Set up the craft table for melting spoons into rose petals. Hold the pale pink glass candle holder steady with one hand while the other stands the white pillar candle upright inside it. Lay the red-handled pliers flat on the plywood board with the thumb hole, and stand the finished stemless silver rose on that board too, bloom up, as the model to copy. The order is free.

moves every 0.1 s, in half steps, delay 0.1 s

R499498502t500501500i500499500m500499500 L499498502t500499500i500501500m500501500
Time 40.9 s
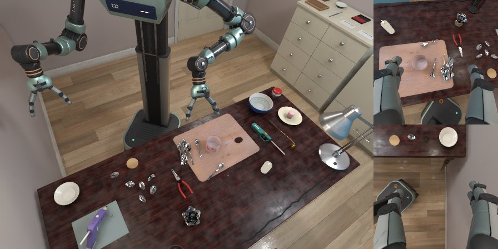C553 R363700414515593467416494445126t500425646i512574647m488574647e370674506 L533707418518580443406497467126t500575645i512426647m488426647e576642507

R504494493500498500500t500509500i500491500m500491500 L508506495504500500500t500491500i500509500m500509500
R508488479500496500500t500512500i500488500m500488500 L518520486509498501500t500488500i500512500m500512500
R516478458501494498500t500511500i500489500m500489500 L536536468516498505500t500489500i500511500m500511500
R523472441504490498500t500508499i500490499m500490499 L555550454522498509500t500492500i500511500m500511500
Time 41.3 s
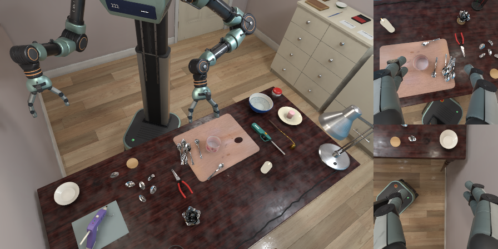C553 R364699411515593467417494444111t500435646i512563647m488563647e371674503 L535710416517583447406498466112t500565646i512436647m488436647e576642505

R528464428504488498500t500506500i500489500m500489500 L569558446520502513500t500493500i500511500m500511500
R533460421501488498500t500506500i500489500m500489500 L577560449513506520500t500494500i500511500m500511500
R534460422501488498500t500506500i500488500m500488500 L579554457501510524500t500494500i500511500m500511500
R533458421501486498500t500507500i500489500m500489500 L582548464489512526500t500494500i500511500m500511500
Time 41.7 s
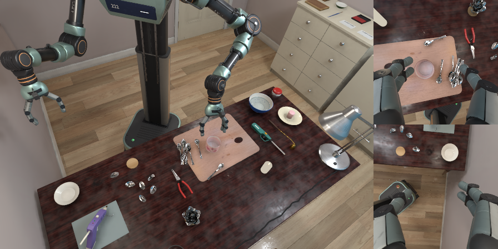C553 R371692395520594471422497437090t500443646i512551647m488551647e376668486 L550723405506590458406492468090t500557646i512449647m488449647e579638495

R530460425503486499500t500508500i500490500m500490500 L572536474476512523500t500493500i500509500m500509500
R527462430502488497500t500509500i500495500m500495500 L564524481468512518500t500492500i500504500m500504500
R520470444501490498500t500509500i500497500m500497500 L552512488464508508500t500491500i500503500m500503500
R513478461500494500500t500509500 L546506491463504503500t500499500i500501500m500501500
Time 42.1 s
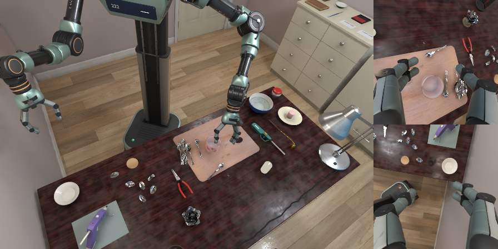C553 R377684379524594475429500430071t500453646i512541647m488541647e380655469 L565730399489581443406473479073t500548646i512458647m488458647e581634494

R507486478500496500500t500505500i500492499m500492499 L535500496468502499500t500494499i500509499m500509499
R501492494i500499500m500499500 L522498499479498496500t500498500i500501500m500501500
R499496502498500499500t500508499i500495499m500495499 L512498500488498497500t500496500
Rt500501499i500503500m500503500 L509498501492498497500t500498500
